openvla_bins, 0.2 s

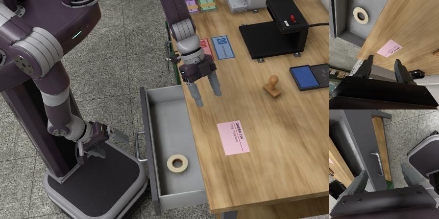R -167 121 1192, 58 38 72, -79 48 38, 94. L 133 -38 1114, 37 87 33, 83 -47 30, 60. Camera 1771, -9 -65 -75

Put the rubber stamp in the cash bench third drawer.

128 128 128 128 128 128 255 160 109 143 125 116 113 162
